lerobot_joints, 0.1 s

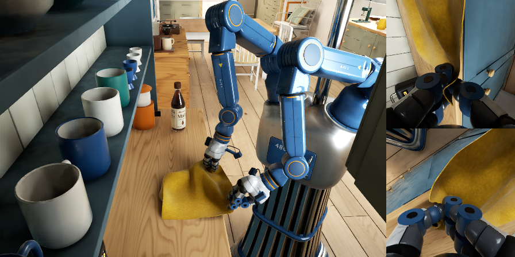R joints 3 49 -2 127 -115 29 95, 415 -201 941, 24 -17 -96, 95 24 20, 0, tips 0 -18 113, 17 -3 113, -16 -2 114. L joints -40 79 -41 113 146 58 -155, 508 -30 941, 54 -54 -65, -45 46 -76, 0, tips 0 3 115, 22 -3 117, -19 -6 119. Torso joints 330. Camera 1069 286 1588, -64 -57 -51, -66 75 1
{"right_j1.pos": 3.2, "right_j2.pos": 48.8, "right_j3.pos": -2.0, "right_j4.pos": 126.8, "right_j5.pos": -115.3, "right_j6.pos": 29.2, "right_j7.pos": 94.8, "right_grip.pos": 0, "right_thumb_x.pos": 0.0, "right_thumb_y.pos": -18.0, "right_thumb_z.pos": 113.0, "right_index_x.pos": 16.8, "right_index_y.pos": -3.3, "right_index_z.pos": 113.5, "right_middle_x.pos": -16.2, "right_middle_y.pos": -2.4, "right_middle_z.pos": 114.1, "left_j1.pos": -40.1, "left_j2.pos": 78.9, "left_j3.pos": -40.6, "left_j4.pos": 113.3, "left_j5.pos": 145.6, "left_j6.pos": 57.9, "left_j7.pos": -155.1, "left_grip.pos": 0, "left_thumb_x.pos": 0.0, "left_thumb_y.pos": 2.6, "left_thumb_z.pos": 114.9, "left_index_x.pos": 22.3, "left_index_y.pos": -3.1, "left_index_z.pos": 116.9, "left_middle_x.pos": -19.0, "left_middle_y.pos": -5.9, "left_middle_z.pos": 118.5, "t1.pos": 330.4}

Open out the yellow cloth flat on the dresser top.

{"right_j1.pos": 4.8, "right_j2.pos": 49.6, "right_j3.pos": 0.5, "right_j4.pos": 128.8, "right_j5.pos": -118.3, "right_j6.pos": 30.7, "right_j7.pos": 101.0, "right_grip.pos": 0, "right_thumb_x.pos": 0.0, "right_thumb_y.pos": -8.7, "right_thumb_z.pos": 107.6, "right_index_x.pos": 14.9, "right_index_y.pos": -10.7, "right_index_z.pos": 108.0, "right_middle_x.pos": -14.8, "right_middle_y.pos": -10.6, "right_middle_z.pos": 107.2, "left_j1.pos": -39.4, "left_j2.pos": 79.7, "left_j3.pos": -40.9, "left_j4.pos": 115.4, "left_j5.pos": 145.4, "left_j6.pos": 59.6, "left_j7.pos": -156.0, "left_grip.pos": 0, "left_thumb_x.pos": 0.0, "left_thumb_y.pos": -12.8, "left_thumb_z.pos": 103.0, "left_index_x.pos": 15.6, "left_index_y.pos": 9.7, "left_index_z.pos": 108.8, "left_middle_x.pos": -15.5, "left_middle_y.pos": 9.7, "left_middle_z.pos": 108.4, "t1.pos": 328.7}
